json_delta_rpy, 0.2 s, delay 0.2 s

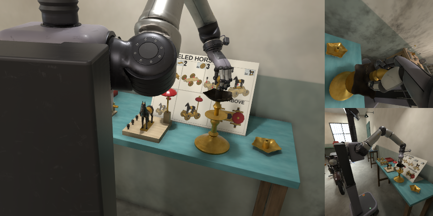R 434 -362 244, 0 0 -100, -89 -46 0, 34, tips 12 16 104, 17 63 105, 3 63 105, -10 63 102. Base. Camera -431 -215 566, 90 5 -44, 7 -100 4

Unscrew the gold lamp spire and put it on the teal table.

{"arm": {"grip": 0.31, "thumb": {"thumb_x": 0.0, "thumb_y": 4.0, "thumb_z": 0.0}, "index": {"index_x": 0.0, "index_y": -4.2, "index_z": 0.0}, "middle": {"middle_x": 0.0, "middle_y": -4.0, "middle_z": 0.0}, "ring": {"ring_x": 0.0, "ring_y": -3.3, "ring_z": 0.0}}}
